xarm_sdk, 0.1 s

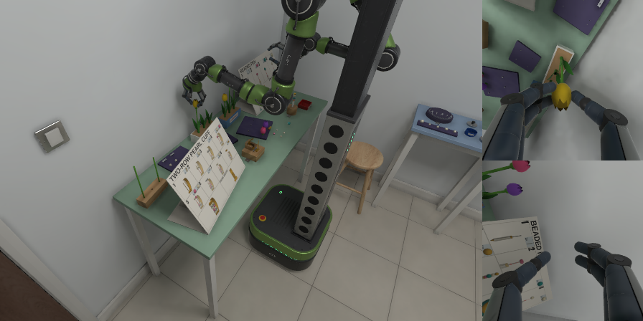R 381 -212 384, 98 2 -18, 18 0 98, 36, tips 0 -27 145, 12 26 147, -12 26 147. L 551 241 246, 11 -19 -97, 92 40 3, 21, tips 0 20 145, 12 -18 146, -12 -19 146. Base. Camera -267 1138 983, 38 -62 -68, -84 -54 3
right.set_servo_cartesian([380.7, -212.5, 384.3, 100.3, 0.0, 91.0])
right.set_gripper_position(242)
right.move_thumb(0.0, -26.8, 145.4)
right.move_index(11.5, 26.2, 146.9)
right.move_middle(-11.5, 26.2, 146.9)
left.set_servo_cartesian([550.6, 241.1, 246.3, 178.5, 12.9, 113.1])
left.set_gripper_position(143)
left.move_thumb(0.0, 20.0, 145.0)
left.move_index(11.5, -17.8, 146.2)
left.move_middle(-11.5, -19.0, 146.0)
base.move(0.0, 0.0, 0.0)

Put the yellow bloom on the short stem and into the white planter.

right.set_servo_cartesian([380.8, -212.5, 384.3, 100.2, -0.1, 91.0])
right.set_gripper_position(241)
right.move_thumb(0.0, -27.0, 145.5)
right.move_index(11.5, 26.1, 147.0)
right.move_middle(-11.5, 26.1, 147.0)
left.set_servo_cartesian([551.2, 240.2, 238.7, 178.5, 12.9, 113.1])
left.set_gripper_position(40)
left.move_thumb(0.0, 7.4, 140.6)
left.move_index(11.5, -9.7, 143.8)
left.move_middle(-11.5, -6.8, 141.8)
